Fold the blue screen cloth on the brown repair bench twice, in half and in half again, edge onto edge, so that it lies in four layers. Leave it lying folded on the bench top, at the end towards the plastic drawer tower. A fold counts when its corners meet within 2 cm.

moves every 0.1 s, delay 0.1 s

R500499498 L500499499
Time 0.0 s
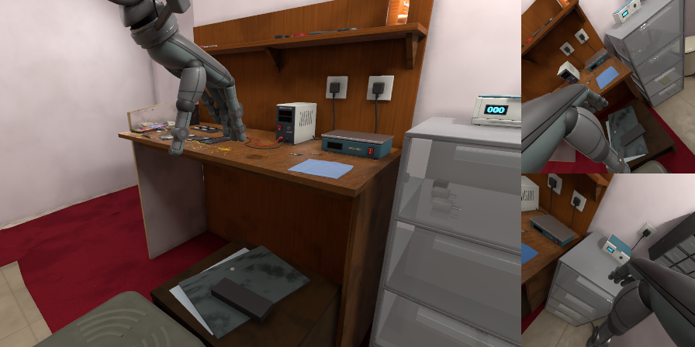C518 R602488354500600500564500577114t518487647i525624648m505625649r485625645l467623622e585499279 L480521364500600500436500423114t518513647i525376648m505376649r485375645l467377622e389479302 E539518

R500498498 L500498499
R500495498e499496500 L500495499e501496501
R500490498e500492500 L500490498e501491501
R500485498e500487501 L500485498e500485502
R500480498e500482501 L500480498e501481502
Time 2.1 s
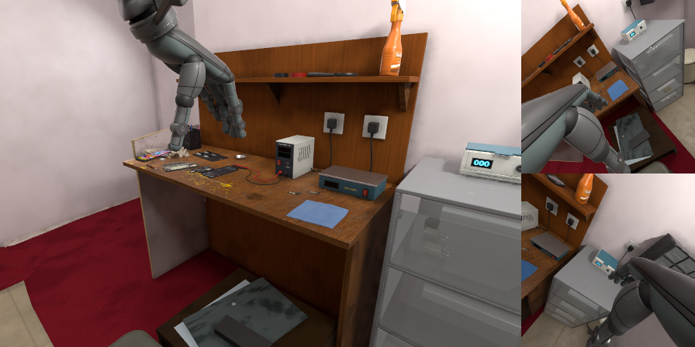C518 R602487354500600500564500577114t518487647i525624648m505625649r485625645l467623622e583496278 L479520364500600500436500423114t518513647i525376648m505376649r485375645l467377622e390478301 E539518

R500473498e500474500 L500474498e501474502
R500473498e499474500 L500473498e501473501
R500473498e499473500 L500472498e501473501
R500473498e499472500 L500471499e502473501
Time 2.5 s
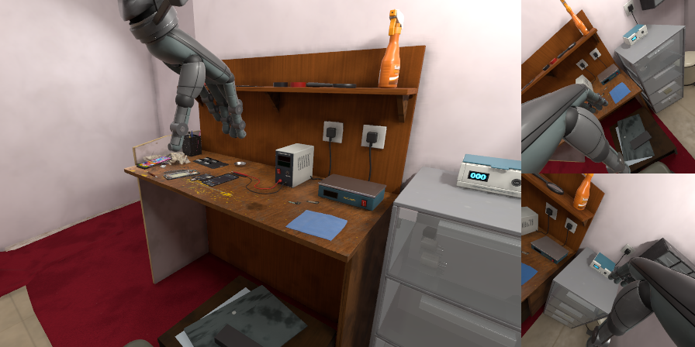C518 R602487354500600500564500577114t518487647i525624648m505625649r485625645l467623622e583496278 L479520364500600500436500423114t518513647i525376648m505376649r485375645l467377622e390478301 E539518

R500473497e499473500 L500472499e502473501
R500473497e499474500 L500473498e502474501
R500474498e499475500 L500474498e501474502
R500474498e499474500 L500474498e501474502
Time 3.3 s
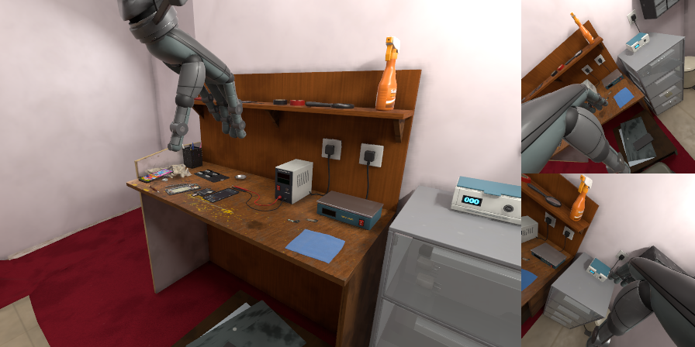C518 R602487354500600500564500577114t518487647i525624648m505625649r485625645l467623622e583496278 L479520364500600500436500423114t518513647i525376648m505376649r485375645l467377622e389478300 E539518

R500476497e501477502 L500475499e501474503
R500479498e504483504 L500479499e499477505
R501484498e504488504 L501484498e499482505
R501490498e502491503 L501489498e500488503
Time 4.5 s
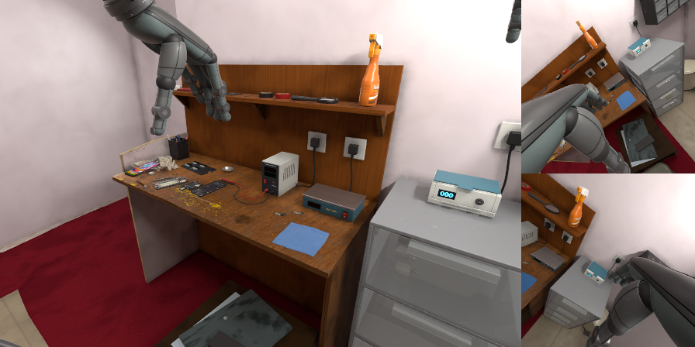C524 R592486362500600500558500581114t518487647i525624648m505625649r485625645l467623622e581496286 L470519362500600500442500419114t518513647i525376648m505376649r485375645l467377622e384477293 E535524

hold
hold
hold
hold
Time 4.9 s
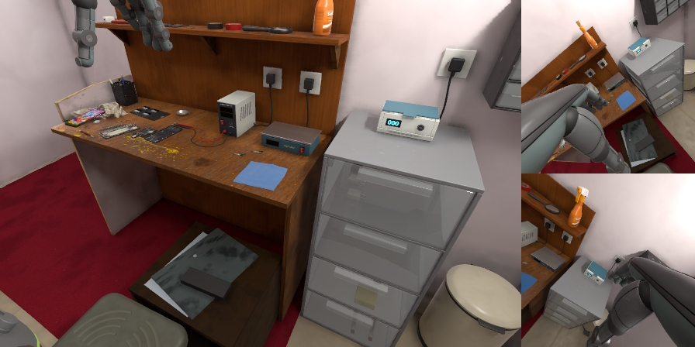C534 R573482375500600500546500589114t518487647i525624648m505625649r485625645l467623622e572493297 L452515358500600500454500411114t518513647i525376648m505376649r485375645l467377622e376473278 E527534

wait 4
Li498500500m500515500r500506501l500501500
Li496500500m500547488r500532498l501518507
Li494500500m502565460r502569472l506553502
L500499498m503550444r503566442l509572472
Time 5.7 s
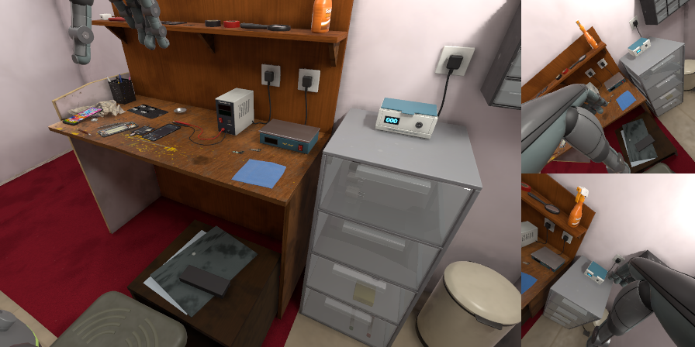C534 R573482375500600500546500589114t518487647i525624648m505625649r485625645l467623622e572493297 L451515358500600500454500411101t518513647i522376648m505413642r486400644l468391628e376473278 E527534

Li497500500m502521457r498536444l506551444
Lr501507470l502518453
Lm500500495r501500492l500499480
Lr501500497l501500496
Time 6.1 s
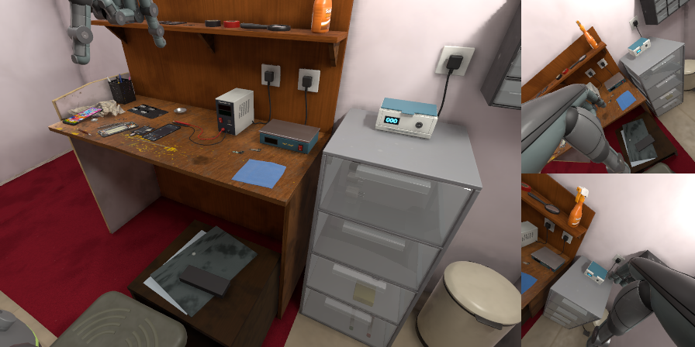C534 R573482375500600500546500589114t518487647i525624648m505625649r485625645l467623622e572492297 L451515358500600500454500411083t518513647i518376648m507448590r487453584l474455575e376473278 E527534

Lr501500497l501500498
L500499499
L499499500r500500498l500500498
L498500501r500500498l500500498
L497500502501501500500l500499499
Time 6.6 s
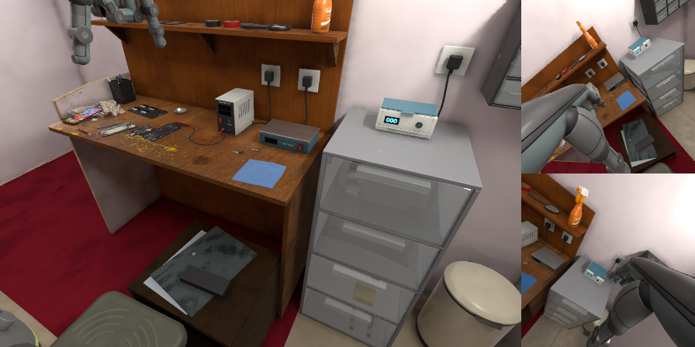C534 R573482375500600500546500589114t518487647i525624648m505625649r485625645l467623622e572492297 L451515358500600500454500411083t518513647i518376648m507448589r488453581l475454572e376473279 E527534

L497501503r500499499l500499499
L496501504501502500500
L495502506501502500500
L494502507502502500500
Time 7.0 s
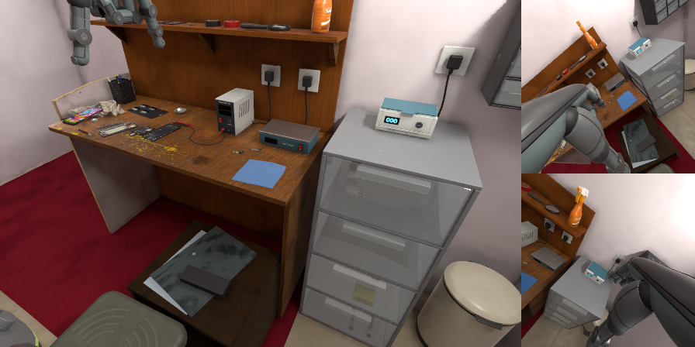C534 R573482375500600500546500589114t518487647i525624648m505625649r485625645l467623622e572492297 L450516360500600500452500412083t518513647i518376648m507448589r488452579l475453571e373476281 E527534

L493503509502502499500
L492504510502502499500
L491505512502502499500
L491506513502502500500
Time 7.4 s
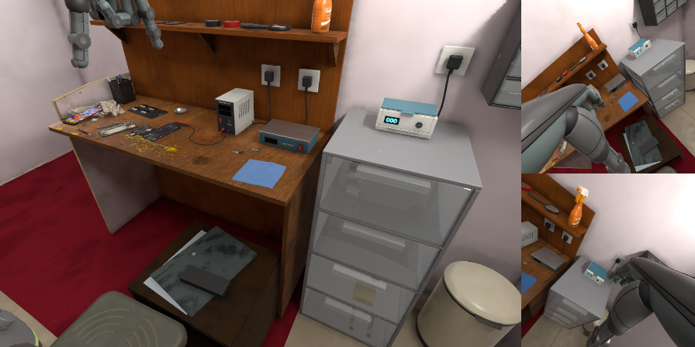C534 R573482375500600500546500589114t518487647i525624648m505625649r485625645l467623622e572492297 L448517364501600502450502413083t518513647i518376648m507448589r488452579l475453571e370480285 E527534

L491507514502503500500
L491508515502503500500
L491509516503503500500
L491511518503503499500
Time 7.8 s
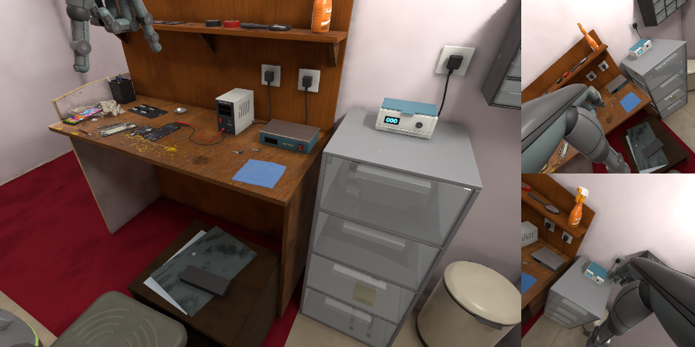C534 R573482375500600500546500589114t518487647i525624648m505625649r485625645l467623622e572493297 L444520369502600504448505415083t518513647i518376648m507448589r488452579l475453571e365487292 E527534

L492512519503503499500
L492513520503503499500
L492514521503503500500
L493516522503503500500
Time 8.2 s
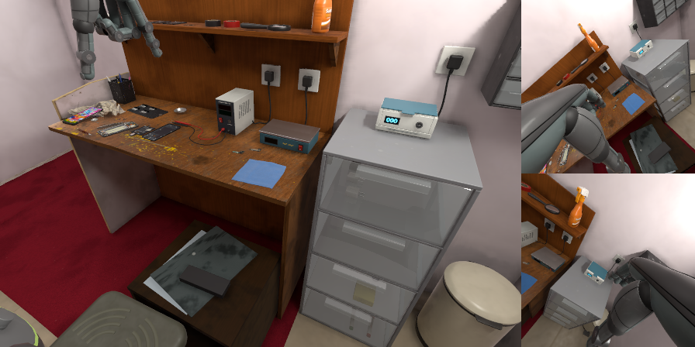C534 R573482375500600500546500589114t518487647i525624648m505625649r485625645l467623622e572493297 L442524376504600507445508417083t518513647i518376648m507448589r488452579l475453571e361497301 E527534

L494517523503502499500
L496519523503502499500
L497520524503502499500e495541530
L497521524503502499500e497541530
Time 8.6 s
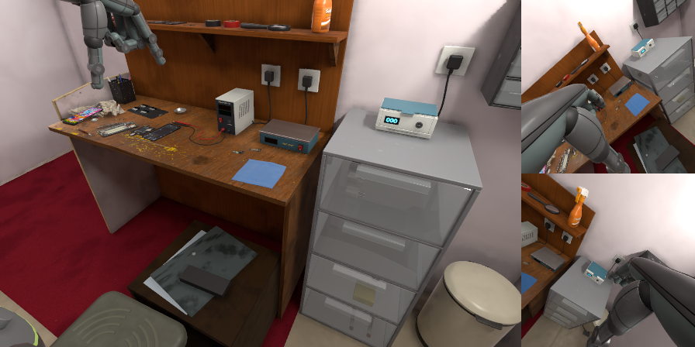C534 R573482375500600500546500589114t518487647i525624648m505625649r485625645l467623622e572493297 L440530385505599510442511419083t518513647i518376648m507448589r488452579l475453571e358509310 E527534

L499522524503502499500e499546533
L501523525503502499500
L503524524503502499500
L506525524503502499500
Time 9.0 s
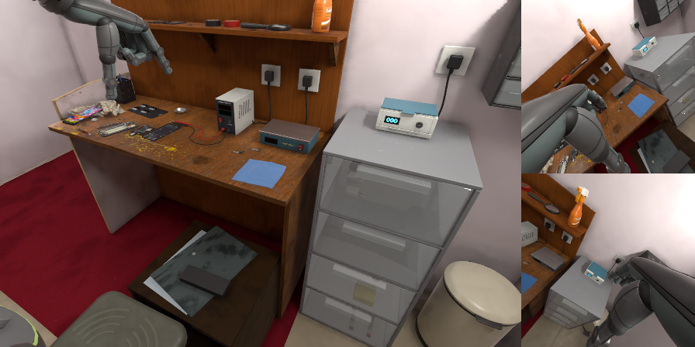C534 R573482375500600500546500589114t518487647i525624648m505625649r485625645l467623622e572493297 L439538395507599513440515421083t518513647i518376648m507448589r488452579l475453571e358523320 E527534

L507526524503502499500
L509527524
L511527524502501499500
L513528523502501499500
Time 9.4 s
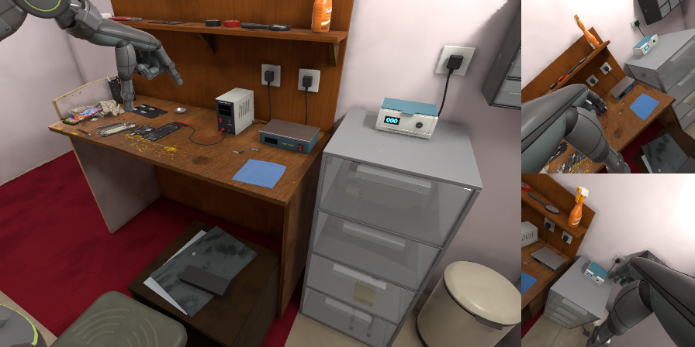C534 R573482375500600500546500589114t518487647i525624648m505625649r485625645l467623622e572493297 L442549405509598516439518423083t518513647i518376648m507448589r488452579l475453571e362542333 E527534

L516527522502501498500
L517527520502501499500
L519527519502501499500
L520527518
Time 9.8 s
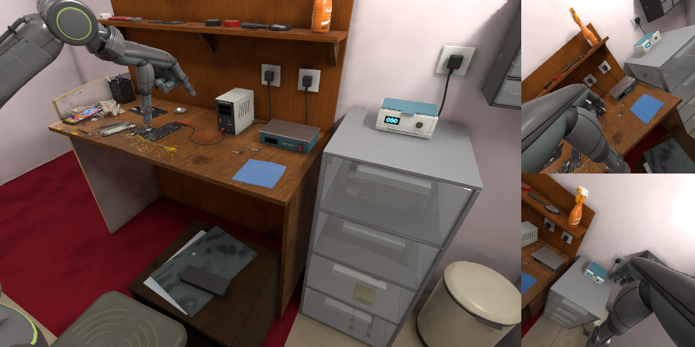C534 R573482375500600500546500589114t518487647i525624648m505625649r485625645l467623622e572493297 L447559413511598517438520424083t518513647i518376648m507448589r488452579l475453571e369557341 E527534

L522527517501500499500
L523527516501500499500
L524526514
L525526512501501499500
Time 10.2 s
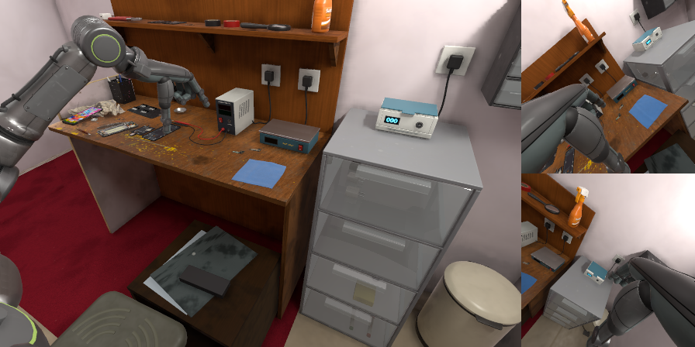C534 R573482375500600500546500589114t518487647i525624648m505625649r485625645l467623622e572493297 L455569420512598518438522425083t518513647i518376648m507448589r488452579l475453571e378571348 E527534

L526524511
L527523510
L527522508
L527521506500500500500
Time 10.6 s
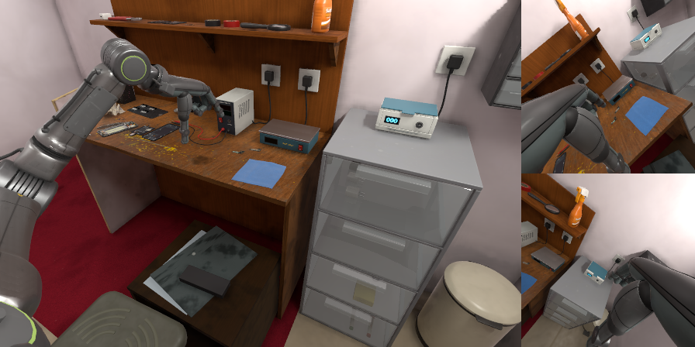C534 R573482374500600500546500589114t518487647i525624648m505625649r485625645l467623622e572493297 L463577423513597518437522425083t518513647i518376648m507448589r488452579l475453571e386580352 E527534

L526520505
L525518504
L525517503500501500500
L524515502
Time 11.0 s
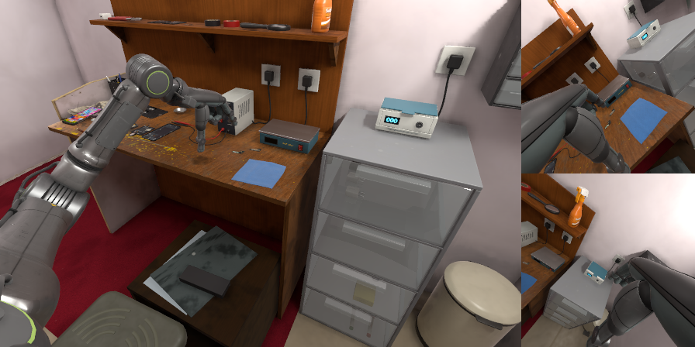C534 R573482374500600500546500589114t518487647i525624648m505625649r485625645l467623622e572493297 L472584426513598518437522425083t518513647i518376648m507448589r488452579l475453571e396589355 E527534

L523514502
L522513501499500500500
L521512500
L519510499
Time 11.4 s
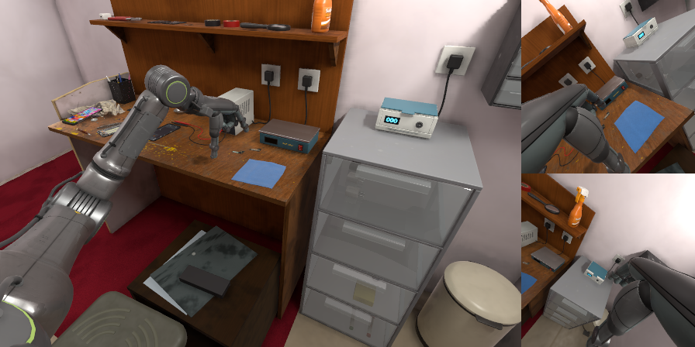C534 R573482374500600500546500589114t518487647i525624648m505625649r485625645l467623622e572493297 L480590427514598517437522426083t518513647i518376648m507448589r488452579l475453571e405596357 E527534

L517508499
L514507499500501500500
L513506498
L510505498
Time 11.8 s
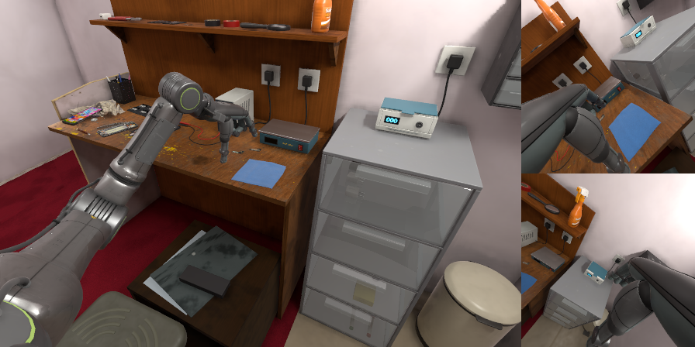C534 R573482374500600500546500589114t518487647i525624648m505625649r485625645l467623622e572493297 L486594427514598516436521426083t518513647i518376648m507448589r488452579l475453571e412600357 E527534

L509503498
L506502499
L504500499
hold
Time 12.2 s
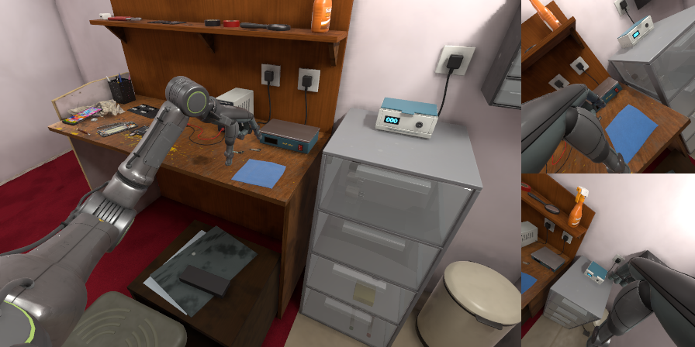C534 R573482374500600500546500589114t518487647i525624648m505625649r485625645l467623622e572493297 L489596427514598516436521426083t518513647i518376648m507448589r488452579l475453571e415602357 E527534

L501499498
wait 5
L501498498
L501497498
hold
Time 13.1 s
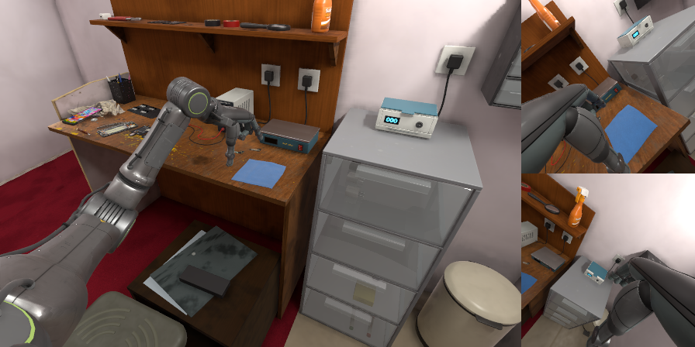C534 R573482374500600500546500589114t518487647i525624648m505625649r485625645l467623622e572493297 L489596427514598516436521426083t518513647i518376648m507448589r488452579l475453571e416602357 E527534

hold
L500498498
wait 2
L504502503498497501500t500497501i500507502
L508506509496494502500t500494501i500511501
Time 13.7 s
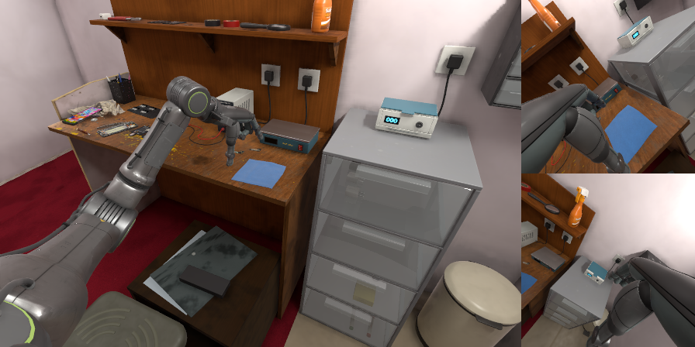C534 R573482374500600500546500589114t518487647i525624648m505625649r485625645l467623622e572493297 L490595426514598516436521426083t518513647i518376648m507448589r488452579l475453571e416602357 E527534

L514512516494489504500t500491501i500512501
L518518521493486505500t500490500i500510500
L520523522493485506500t500490500i500510500
L519527522493486506500t500490500i500510500
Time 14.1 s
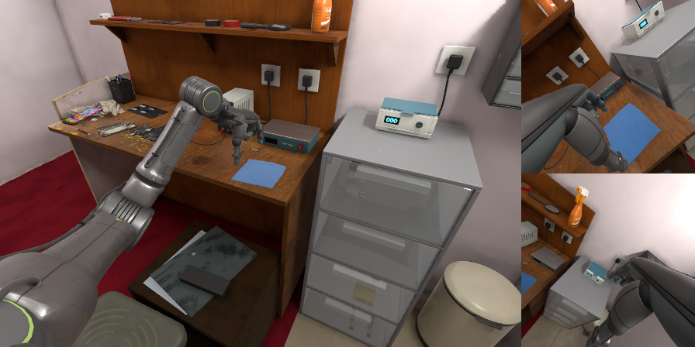C534 R573482374500600500546500589114t518487647i525624648m505625649r485625645l467623622e572493297 L494601432508599510446513417063t518501648i518392649m507448589r488452579l475453571e431604360 E527534

L517530520494487505500t500490500i500504500
L515531517495489504500t500496500i500503500
L512530513497492503500t500496500
L509526510498494502500t500498500i500502500m500500499
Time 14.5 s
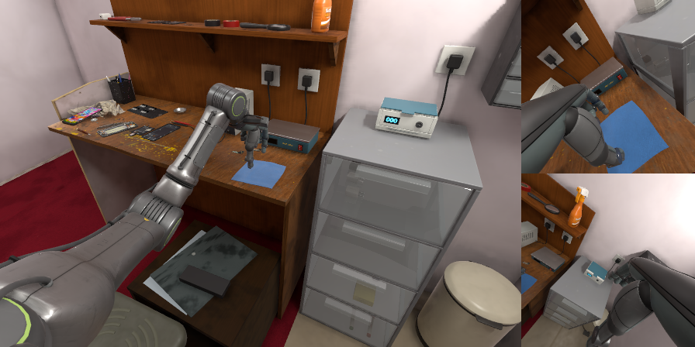C534 R572482374500600500546500589114t518487647i525624648m505625649r485625645l467623622e571493297 L499611439502600502458502409050t518492648i518400649m507448589r488452579l475453571e444605360 E527534

L505520506t500487499i501513499m500500497r500500497l500500498
L503514503500498501500t500499500i500500499m500501500r499500500l501500500
L502507501t500501500i500496500r500500501l500500501
Lm500500501
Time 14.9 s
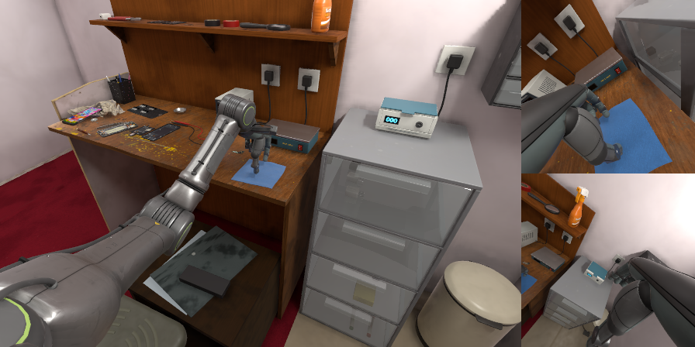C534 R572482374500600500546500589114t518487647i525624648m505625649r485625645l467623622e571493297 L501618441501600500462500408038t518484648i519407649m507448587r488452577l475453570e446607359 E527534

hold
hold
L500499499
L500501499
L500504499
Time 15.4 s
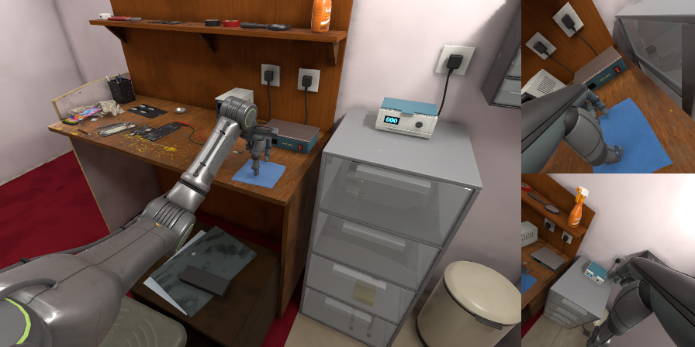C534 R572482374500600500546500589114t518487647i525624648m505625649r485625645l467623622e571493297 L501619442500600500462500408046t518488648i518400649m507448588r488452579l474453571e447607359 E527534

L500505499
L500506499
L500505499
L501506498
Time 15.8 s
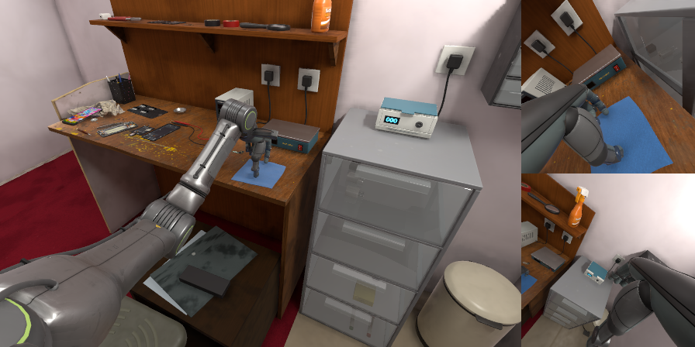C534 R572482374500600500546500589114t518487647i525624648m505625649r485625645l467623622e571493297 L501621442500600500462500408046t518488648i518400649m507448588r488452579l474453571e447608358 E527534

L500499499
L500498499t500501500
Lt500501500i499500500
hold
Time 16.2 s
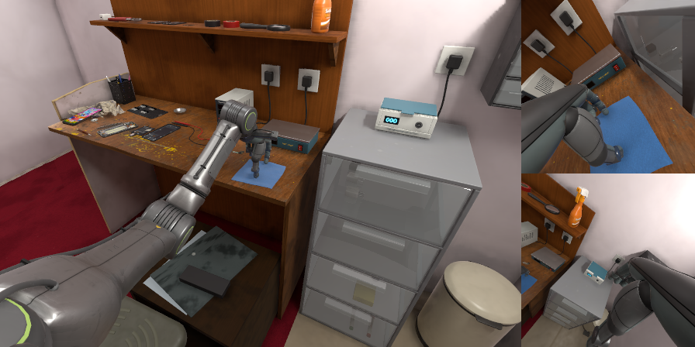C534 R572482375500600500546500589114t518487647i525624648m505625649r485625645l467623622e571493297 L501621442500600500462500408046t518488648i518401649m507448588r488452579l474453571e447608358 E527534

hold
hold
L500499498
L499499497
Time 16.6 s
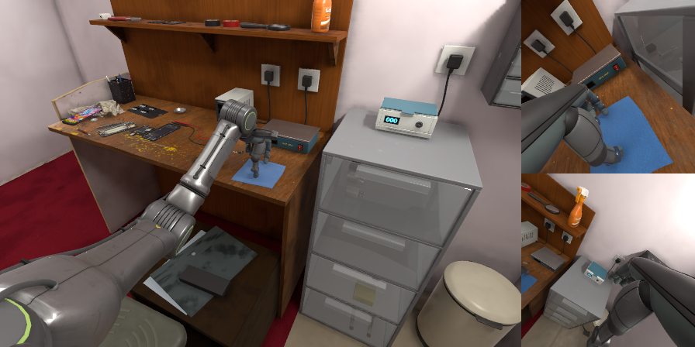C534 R572482374500600500546500589114t518487647i525624648m505625649r485625645l467623622e571493297 L501621442500600501462501408046t518488648i517400649m507448588r488452579l474453571e447609358 E527534

L497500494500501500500i501500500
L493501491500502500500
L489501488500503500500
L483501485500504500500
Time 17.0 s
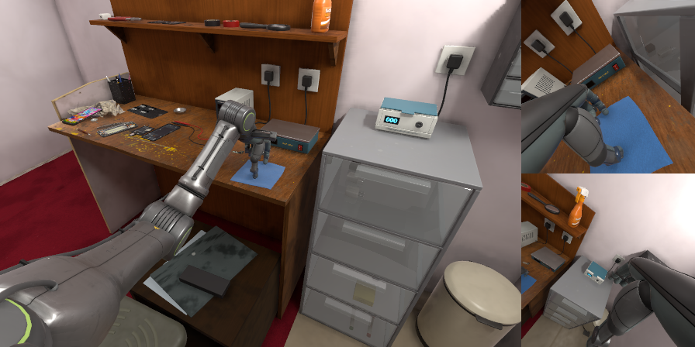C534 R572482374500600500546500589114t518487647i525624648m505625649r485625645l467623622e571493297 L500621440500600501460501408046t518488648i518400649m507448588r488452579l474453571e444610357 E527534

L480501482500504500500
L481501483500504500500
L484501484500504500500
L488501488
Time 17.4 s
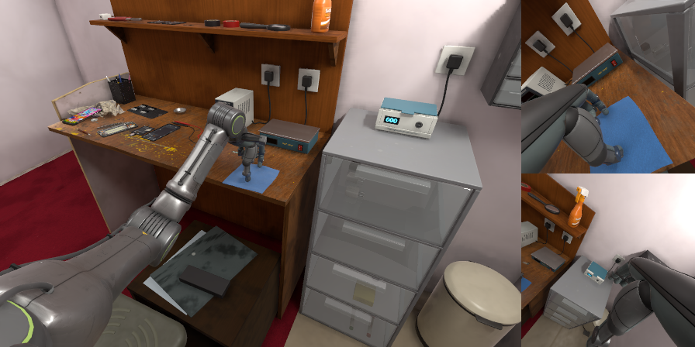C534 R572482374500600500546500589114t518487647i525624648m505625649r485625645l467623622e571493297 L494621435500600501456501410046t518487648i518400649m507448588r488452579l474453571e436612355 E527534

L491501491500503500500
Lt500502500
hold
hold
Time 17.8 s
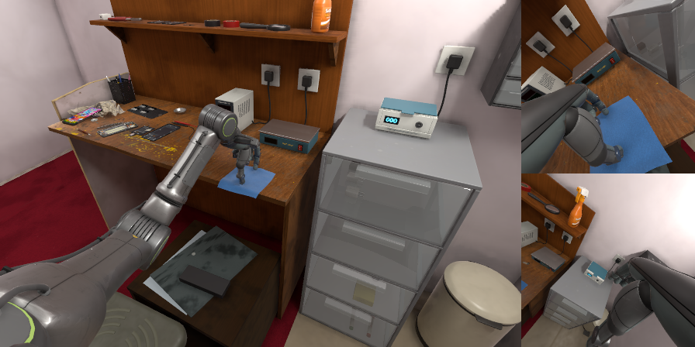C534 R572482375500600500546500589114t518487647i525624648m505625649r485625645l467623622e571493297 L491621433500600501454501411046t518488648i518400649m507448588r488452579l474453571e432613355 E527534

hold
L499492496503500499500t500496500i500504500
L496485492507500497500t500493500i500507500
L492483485512500494500t500490500i500509500
L488487478516500491500t500496500i500505500
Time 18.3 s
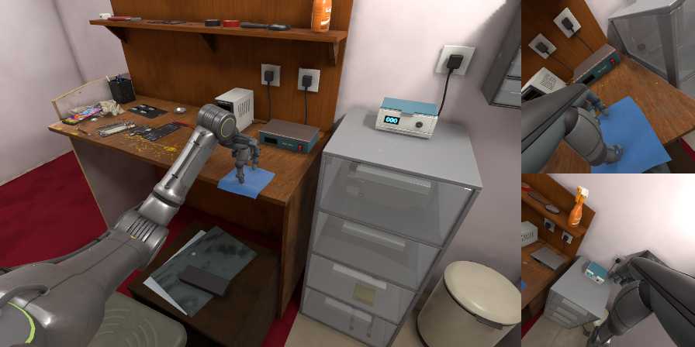C534 R572482375500600500546500589114t518487647i525624648m505625649r485625645l467623622e571493297 L490619431502600505454506412038t518483648i518406649m507448588r488452579l474453571e428614353 E527534

L485494470519500490500t500497500i500505500
L483498467520501489500t500497500
L483500467520501489500t500493499i500508499r500500499l501500499
L484501469520501489500t501476495i502524494m500500497r500500497l501500497
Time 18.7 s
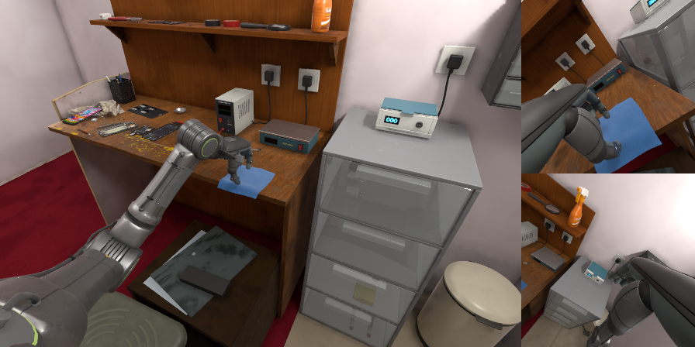C534 R573482374500600500546500589114t518487647i525624648m505625649r485625645l467623622e572493297 L485617423514595527456531416030t518477648i518412649m507448588r488452579l474453571e410623340 E527534

L488505473520501489500t500500501i500499500m500500501r499500500l501500500
L490510478520500489500t499507502i499491502m500500501r500500501l500500501
L493519485520500489500t499512502
L496526491519500490500
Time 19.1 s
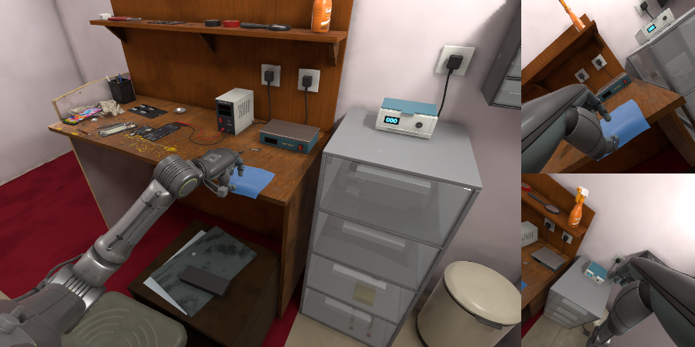C534 R573482375500600500546500589114t518487647i525624648m505625649r485625645l467623622e572493297 L482618416526584549461555426025t518474648i518414649m507448588r488452578l475453571e398633323 E527534

L502525501514501493500
L507519511509500496500
L509510516
L509504515
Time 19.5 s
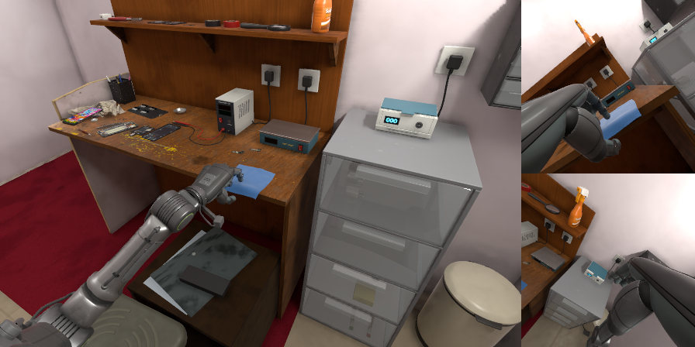C534 R573482375500600500546500589114t518487647i525624648m505625649r485625645l467623622e572493297 L482625417532573560465568436028t517476648i518413649m507448588r488452579l475453571e400640314 E527534

L505500509
hold
hold
hold
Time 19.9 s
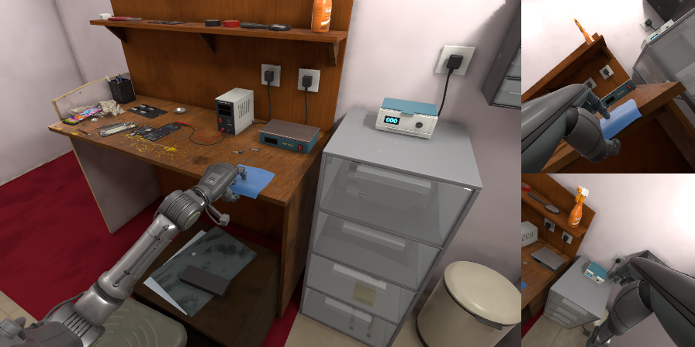C534 R573482375500600500546500589114t518487647i525624648m505625649r485625645l467623622e572493297 L484626421532572561466569436028t517476648i518413649m507448588r488452579l475453571e404641316 E527534

hold
L500498498t501497500i500502500
L500497498t501494500i500506500
L500496497t500495500
L500495497t500496500i500506500
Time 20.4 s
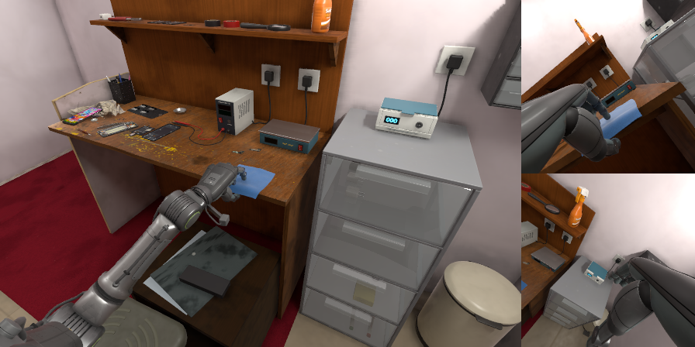C534 R573482375500600500546500589114t518487647i525624648m505625649r485625645l467623622e572493297 L484626421532572561466569436024t518473648i518415649m507448588r488452579l475453571e403641315 E527534

L500495497t500496500i500506500
L499495497i500506500
L499496497500501500500t500496500i500506500
L499496497t500501500i500506500
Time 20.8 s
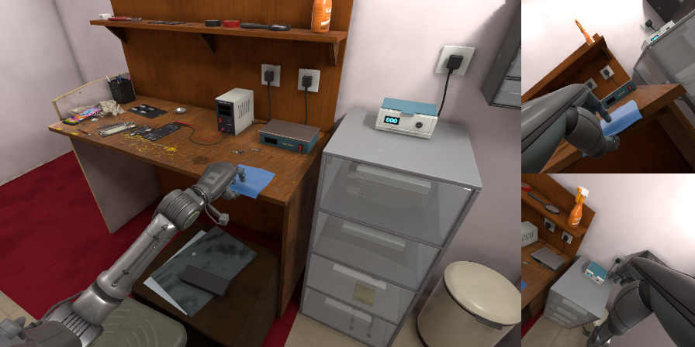C534 R573482375500600500546500589114t518487647i525624648m505625649r485625645l467623622e572493297 L484625420532572561466569436015t518468648i519423650m507448588r488452579l475453571e402640316 E527534

L500496497i500506500
L500496497i500507500
L499496497i501507500
L499496497i501507500
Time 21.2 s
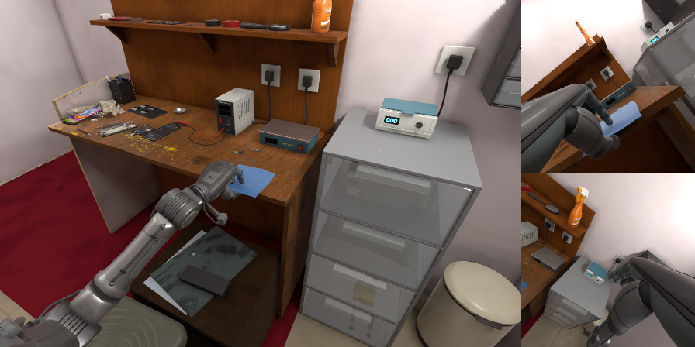C534 R573482375500600500546500589114t518487647i525624648m505625649r485625645l467623622e572493297 L484624419533572561466569436012t518469648i519430650m507448588r488452579l475453571e402640316 E527534

L499495497i501507499
L499495497i501508498
L499496497
L500496497
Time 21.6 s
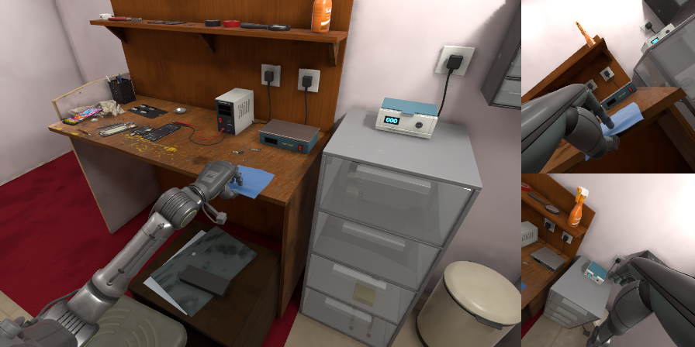C534 R573482375500600500546500589114t518487647i525624648m505625649r485625645l467623622e572493297 L483623419533572561466569437008t518470648i520440649m507448588r488452579l475453571e401639316 E527534

L500496496i500502500
L500495497
L499496497t500497500i500499500
L499496497t500491499i500502499m500500499r500500499
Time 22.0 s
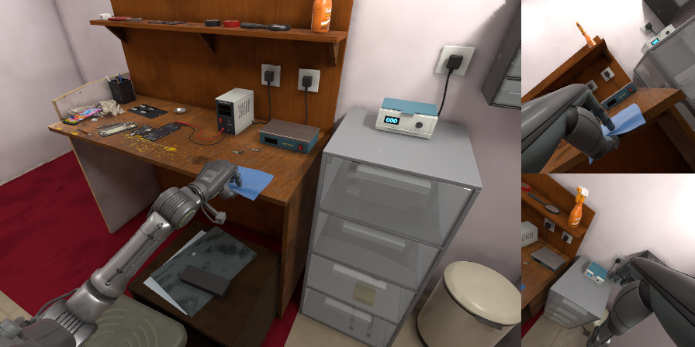C534 R573482375500600500546500589114t518487647i525624648m505625649r485625645l467623622e572493297 L483622418533572561466569436007t518469648i520442648m507448588r488452579l475453571e400639316 E527534

L500496498496500502500t500487498i501507498m500500496r500500497l500500497
L502495501492500504500t501486496i502510496r500500496l501500497
L504494504487500507500t501489497i502509496m500500496r500500496l501499497
L504494506483500509500i502509496m500500496r500500497l501499497
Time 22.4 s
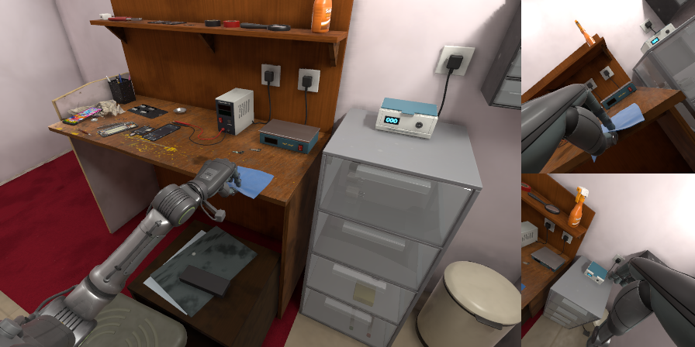C534 R573482375500600500546500589114t518487647i525624648m505625649r485625645l467623622e572493297 L483621418531575558464566434000t518462647i521445648m507448585r489452576l475453568e400637318 E527534

L504493507480500511500m500500496r500500497l501499497
L504493507479500511500m500500496r500500497l500500497
L505493507479500511500m500500496r500499497l500500497
L505493507479501511500m500500497r499499497
